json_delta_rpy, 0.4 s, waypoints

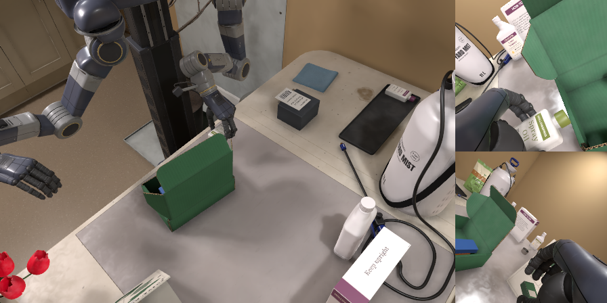R 274 -522 1000, 37 29 -88, 69 55 47, 31, tips 15 24 125, 21 70 126, 4 69 125, -13 70 121, -28 72 109. L 299 -9 877, 9 -10 -99, -97 -22 -6, 47, tips 15 -16 124, 24 -77 125, 6 -77 125, -10 -43 56, -22 -42 51. Base. Camera 981 -417 1719, -55 34 -76, 59 81 -6

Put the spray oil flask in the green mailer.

{"right": {"position": {"x": 0.4, "y": -0.1, "z": -0.2}, "thumb": {"thumb_x": 0.0, "thumb_y": 0.1, "thumb_z": 0.0}, "index": {"index_x": 0.0, "index_y": 0.3, "index_z": 0.0}, "little": {"little_x": -0.1, "little_y": 0.1, "little_z": 0.0}}, "left": {"position": {"x": 34.9, "y": -93.1, "z": -6.0}, "rotation": {"roll": -0.3, "pitch": 0.6, "yaw": -8.3}, "grip": 0.33, "thumb": {"thumb_x": 0.0, "thumb_y": -22.0, "thumb_z": -4.0}, "index": {"index_x": -0.9, "index_y": 10.4, "index_z": -1.4}, "middle": {"middle_x": 1.0, "middle_y": 11.0, "middle_z": -3.0}, "ring": {"ring_x": -0.1, "ring_y": -0.3, "ring_z": -0.2}, "little": {"little_x": 0.4, "little_y": 0.0, "little_z": 0.0}}}
